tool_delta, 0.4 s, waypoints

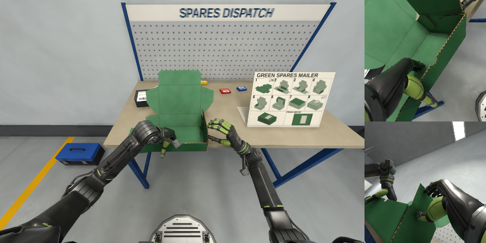R 128 425 356, -89 11 43, -10 -99 4, 58, tips 15 12 125, 21 84 126, 4 86 125, -13 87 122, -27 89 109. L -66 511 337, -3 100 -5, -41 -6 -91, 96, tips 15 13 123, 21 -104 125, 4 -106 126, -13 -107 122, -28 -105 102. Base. Head 0 45. Camera 532, 0 71 71, 100 0 0

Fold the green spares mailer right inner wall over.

R493497513526518496523t500487500i500515499m500508500r500508500l500506498 L500503508496500500492t500499500i500498499m501508501r500500500l499500500 B500500500 E500500
